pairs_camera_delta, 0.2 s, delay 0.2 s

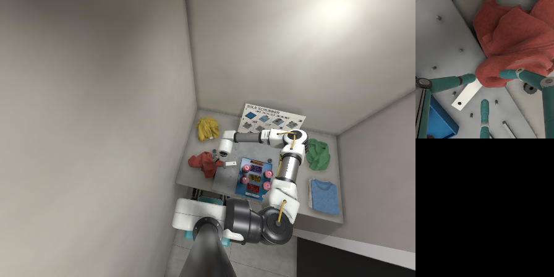R 102 170 1204, 2 40 91, -22 -89 40, 51, tips 0 -25 200, 32 17 200, -31 18 200. Base. Camera 2032, 0 -40 -92

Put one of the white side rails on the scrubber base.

position x=-47 y=+4 z=+4 rotation rx=+0.0 ry=-6.6 rz=-12.7 grip=-1 thumb thumb_x=+0 thumb_y=-1 thumb_z=+1 index index_x=+0 index_y=-1 index_z=+0 middle middle_x=+0 middle_y=+0 middle_z=+0 | base forward=+0 left=+0 turn_left=+0.0
